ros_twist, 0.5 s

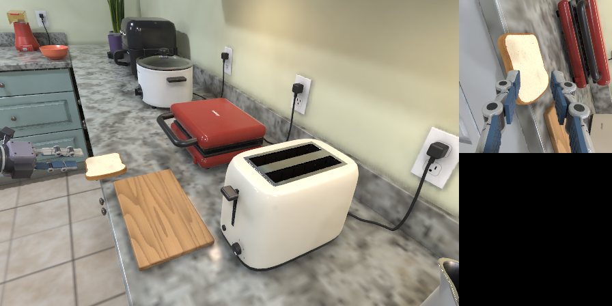R 524 367 56, 83 -41 -38, 12 -53 84, 36. Camera 29 -194 470, 84 21 -50, 28 -96 6

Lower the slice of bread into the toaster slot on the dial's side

twist: {linear: {x: -0.014, y: 0.011, z: -0.082}, angular: {x: -0.90, y: -0.11, z: 0.23}}
gripper: {position: 0.036}
